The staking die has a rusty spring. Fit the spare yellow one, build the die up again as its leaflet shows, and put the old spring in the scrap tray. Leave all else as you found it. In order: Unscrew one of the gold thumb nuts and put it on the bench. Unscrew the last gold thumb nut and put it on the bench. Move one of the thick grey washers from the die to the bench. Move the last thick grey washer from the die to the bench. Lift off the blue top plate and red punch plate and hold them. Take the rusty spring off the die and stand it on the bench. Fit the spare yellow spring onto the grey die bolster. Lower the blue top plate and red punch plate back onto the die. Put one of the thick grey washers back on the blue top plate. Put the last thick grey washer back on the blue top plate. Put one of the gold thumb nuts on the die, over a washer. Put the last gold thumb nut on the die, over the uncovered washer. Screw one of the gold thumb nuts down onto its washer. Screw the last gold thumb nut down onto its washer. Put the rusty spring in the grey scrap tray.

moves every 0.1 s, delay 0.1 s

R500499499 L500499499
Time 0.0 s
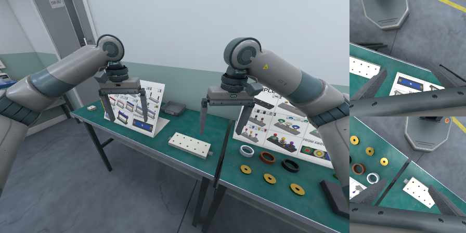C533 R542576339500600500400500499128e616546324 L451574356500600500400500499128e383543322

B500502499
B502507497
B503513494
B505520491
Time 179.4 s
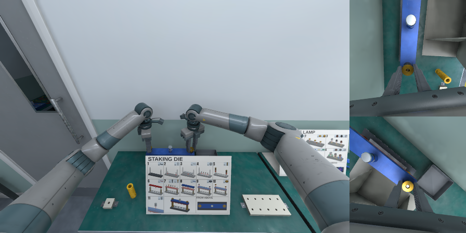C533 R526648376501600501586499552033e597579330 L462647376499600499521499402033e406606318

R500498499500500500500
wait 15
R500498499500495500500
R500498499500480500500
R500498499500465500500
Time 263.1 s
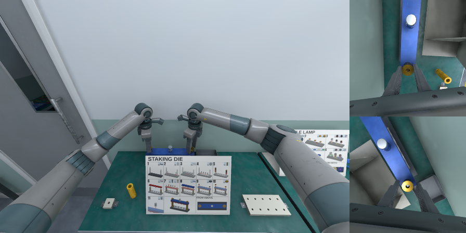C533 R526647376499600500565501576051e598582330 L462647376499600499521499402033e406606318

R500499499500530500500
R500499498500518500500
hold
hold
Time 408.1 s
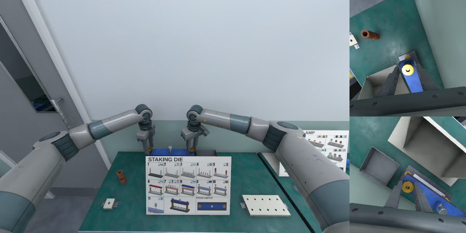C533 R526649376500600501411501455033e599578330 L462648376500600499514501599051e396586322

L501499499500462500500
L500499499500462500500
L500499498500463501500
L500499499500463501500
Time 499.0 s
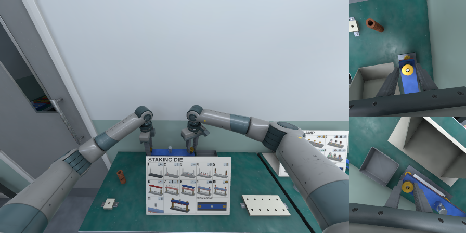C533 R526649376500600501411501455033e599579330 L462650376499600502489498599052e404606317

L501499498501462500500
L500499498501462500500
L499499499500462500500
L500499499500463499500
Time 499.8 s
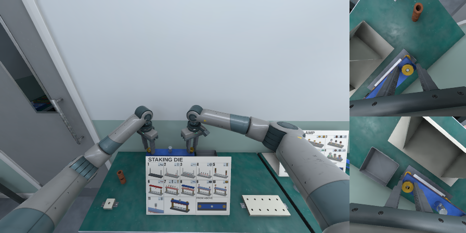C533 R526649376500600501411501455033e599579330 L462650376499600502415498553052e410613316

L501499499500497500500
hold
L501499498
hold
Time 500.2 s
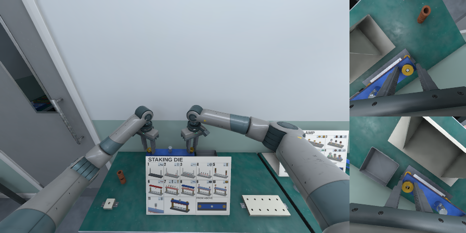C533 R526649376500600501411501455033e599579330 L462650376499600502413498549052e410614316

hold
hold
L500499499500500500496
hold
L500499499500500500496
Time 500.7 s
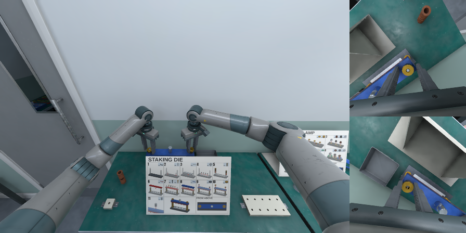C533 R526649376500600501411501455033e599579330 L462650376499600502413498549048e410614315

L501499499500500500496
L501499499500500500496
L501499499500500500496
L500498499500500500496
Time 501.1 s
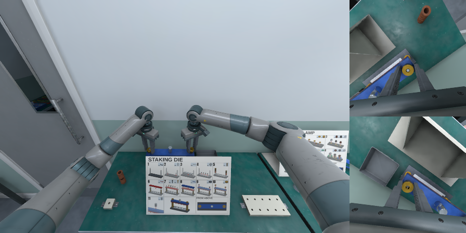C533 R526649376500600501411501455033e599579330 L462650376499600501413498549040e410614316

L500498499501500500496
L500499499501500500496
L500499499500500500496
L501499499500500500496
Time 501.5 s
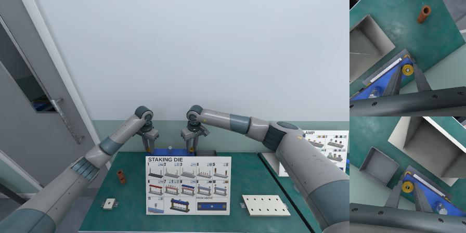C533 R526649376500600501411501455033e599579330 L462650376499600502413498549034e410614315

hold
L501499499500500500496
hold
hold
hold
hold
hold
hold
L500499499
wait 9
L500499499500505501500
L500499499500520501500
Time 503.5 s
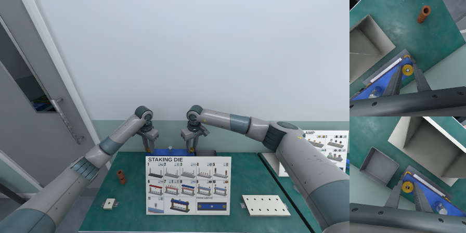C533 R526649376500600501411501455033e599579330 L462650376499600502413498549033e410614316

L500499499500536501500
L500499498500546501500
L500499498500549501506
L500499499500549501500
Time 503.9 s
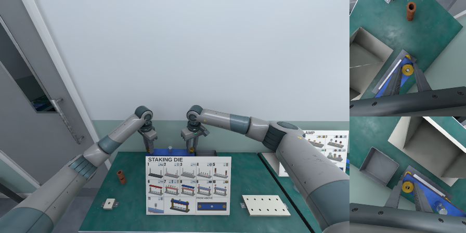C533 R526649375500600501411501455033e599579330 L462650376499600502434499575034e407611316

L501499499500549501500
L500499499501549501500
L501499499501549501500
L501499499500549501500
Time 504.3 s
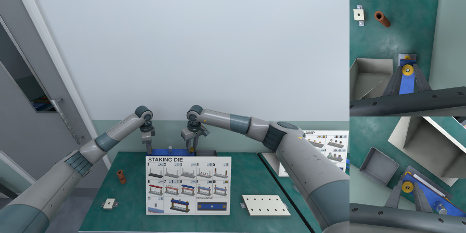C533 R526649375500600501411501455033e599579330 L462650376499600501488498599034e404606317

L501499499500549501500
L500499499500549500500
L501499499500490500500
hold
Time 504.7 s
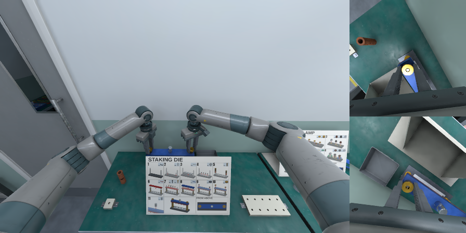C533 R526649376500600501411501455033e599579330 L462650376499600501546499589033e401601319

hold
hold
hold
L500499499500501500518
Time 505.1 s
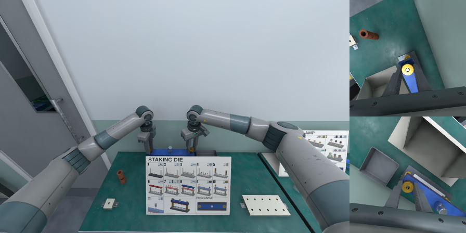C533 R526649376500600501411501455033e599579330 L462650376499600501525500597034e403603318

hold
hold
hold
hold
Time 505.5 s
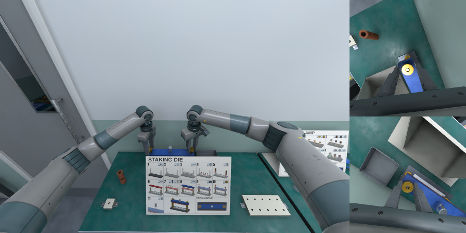C533 R526649376500600501411501455033e599579330 L462650376499600501526500597052e403603318

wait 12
L501499499500496500500
L500499499500484500500
L500499498500473500500
L500499498501466500500
L501499498501463500500
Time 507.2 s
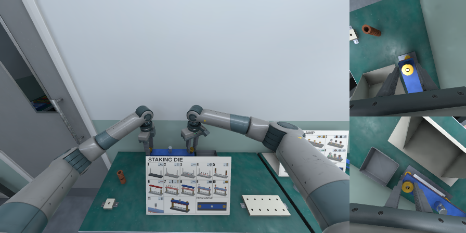C533 R526649376500600501411501455033e599579330 L462650376499600500510500599052e403604318

L501499499501462500500
L500499499500466500500
L500500499500478499500
hold
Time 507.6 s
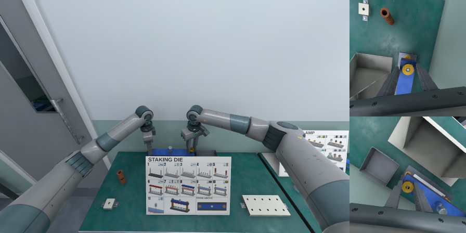C533 R526649376500600501411501455033e599579330 L462650376499600501466499594052e405607317

L500499499
hold
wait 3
L500499498500500501491
hold
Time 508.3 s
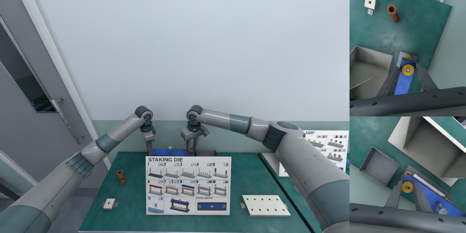C533 R526649376500600501411501455033e599579330 L462650376500600501458499591052e406608317

hold
L501499499500500500491
hold
L501499498500500500491
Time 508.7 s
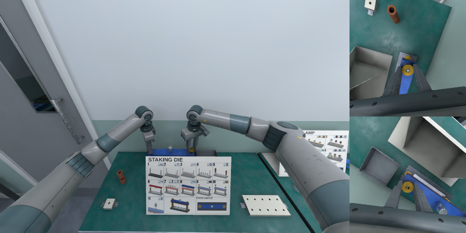C533 R526649375500600501411501455033e599579330 L462650376499600501457499591034e406608317

hold
L501499498
hold
L501499498500500500491
L501499499
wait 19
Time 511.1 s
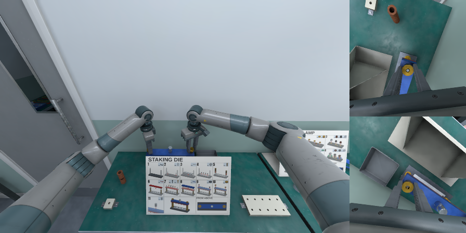C533 R526649376500600501411501455033e599579330 L462650376499600500457499590032e406608317

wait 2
L500499499500502500500
L500499499500506500500
L500499499500510500500
L500499499500513500500
L500499499500515500500
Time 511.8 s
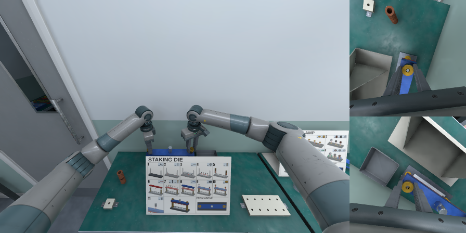C533 R526649376500600501411501455033e599579330 L462650376499600500464499593032e405607317

L501499499500515500500
L501499499500514500500
L501499499500512500500
L500499499500509500500
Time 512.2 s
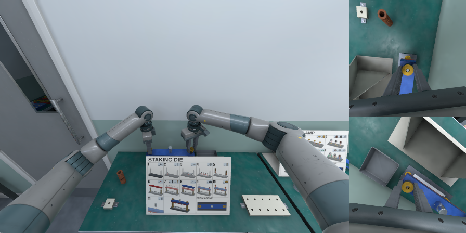C533 R526649376500600501411501455033e599579330 L462650376499600500477499597033e405607318

L500499499500507500500
L500499499500507500500
L500499499500507500500
L500499499500506500500
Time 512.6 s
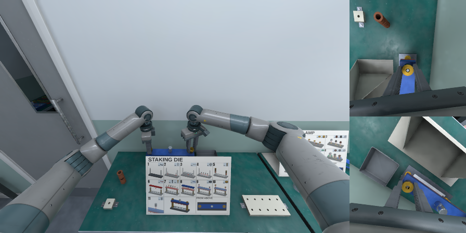C533 R526649376500600501411501455033e599579330 L462650376499600500485500599033e404606318

L500499499500506500500
L501499499500506501500
L501499499500507501500
L501499499501509500500
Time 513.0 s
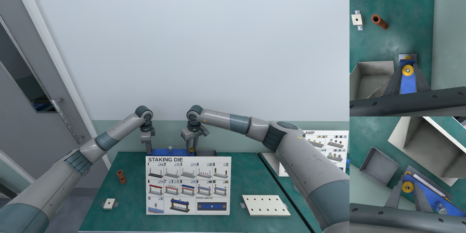C533 R526649376500600501411501455033e599579330 L462650376499600500490500599033e404606318

L501499499501512500500
L500499499500514500500
L500499499500515500500
L500499499500514500500
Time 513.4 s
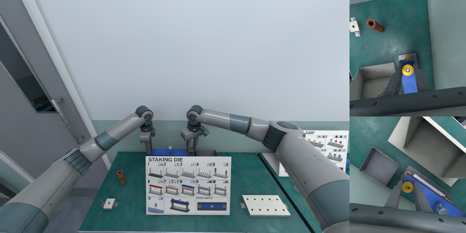C533 R526649376500600501411501455033e599579330 L462650376499600500503500600033e404605318

L501499499500514500500
L501499499500514500500
L500499499500513500500
L500499499500514500500
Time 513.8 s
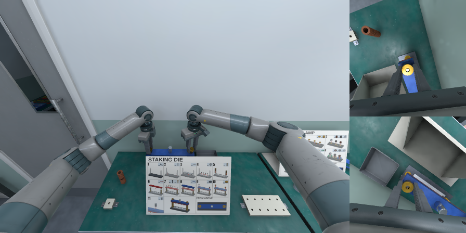C533 R526649376500600501411501455033e599579330 L462650376499600500519500598033e403603318

L500499499500515500500
L501499499500516500500
L501499499500515500500
L500499499500512500500
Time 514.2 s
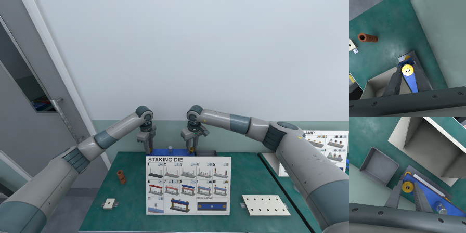C533 R526649376500600501411501455033e599579330 L462650376499600500536500593033e402602319

L500499499500508500500
L500499499500506500500
L501499499500506500500
L501499499500506500500
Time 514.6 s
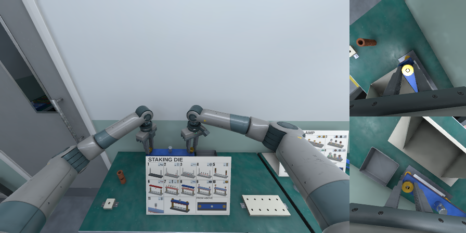C533 R526649376500600501411501455033e599579330 L462650376499600500543500590033e402602319

L501499499500506500500
L500499499500506500500
L500499499500506500500
L500499499500505501500
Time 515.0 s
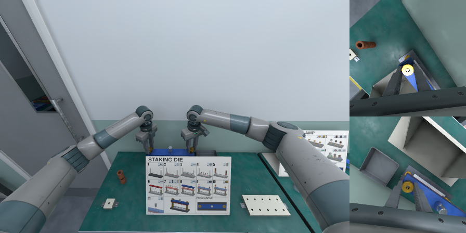C533 R526649376500600501411501455033e599579330 L462650376499600500548500588033e402601319

hold
hold
L501499499500502500500
L501499499500512500500
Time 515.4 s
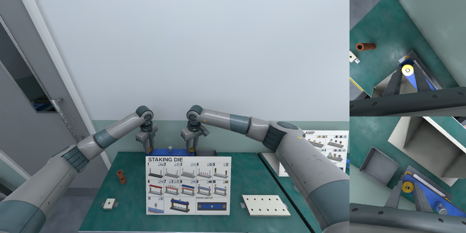C533 R526649376500600501411501455033e599579330 L462650376498600500550500587033e402601319

L501499499500526500500
L500499499500537500500
L500499499500541500500
L501499499499543500500
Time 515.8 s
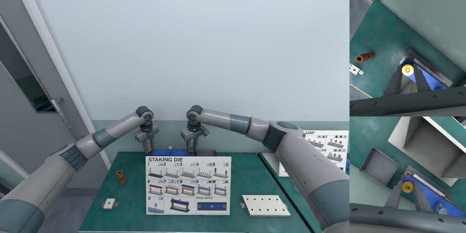C533 R526649376500600501411501455033e599579330 L462650376499600501577500563034e400599319

L501499499499544501500
L501499499500537501500
L501498499500527500500
L500498499500519500500
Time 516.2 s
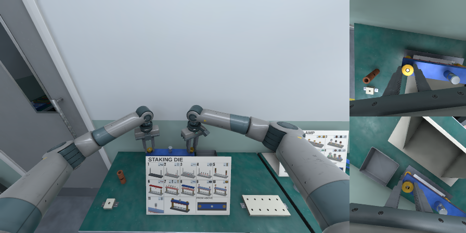C533 R526649376500600501411501455033e599579330 L462650376499600502597501524033e399596320

L500498498499517500500
L501499498500517501500
L501499498500516501500
L501499499500516501500
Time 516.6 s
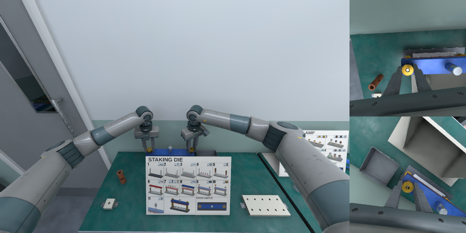C533 R526649375500600501411501455033e599579330 L462650375498600501600502506033e399595320

L501499499500515500500
L501499499500516500500
L501499499500522500500
L501499499499531501500
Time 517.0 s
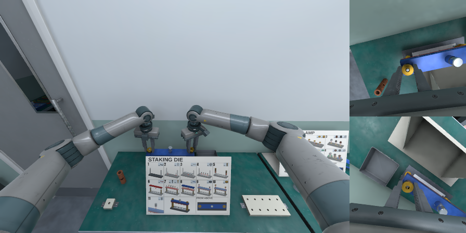C533 R526649376500600501411501455033e599579330 L462650376499600502599502489033e398594320

L500499499499538501500
L500499499500531501500
L500499498500520501500
hold
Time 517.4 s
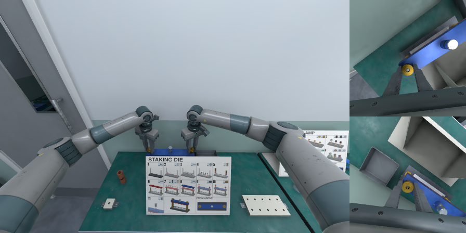C533 R526649376500600501411501455033e599579330 L462650376499600502589502454034e397592320

hold
hold
L501498499500501500518e504504500
hold
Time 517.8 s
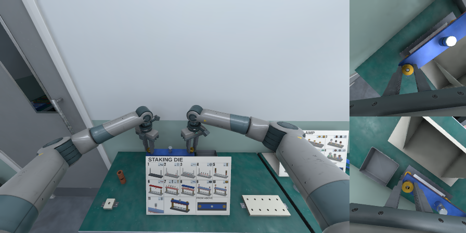C533 R526649375500600501411501455033e599579330 L462650375499600501587502450036e397592320

hold
L500500499
hold
hold
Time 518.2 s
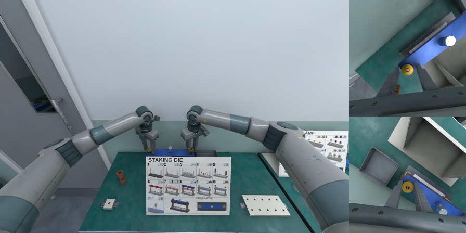C534 R523649377500600501410501457033e594579330 L458651378499600501585502448051e393593325

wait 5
L501498499500500500497
L501498500500498500507
L501498500500486500500
L501498500501471500500
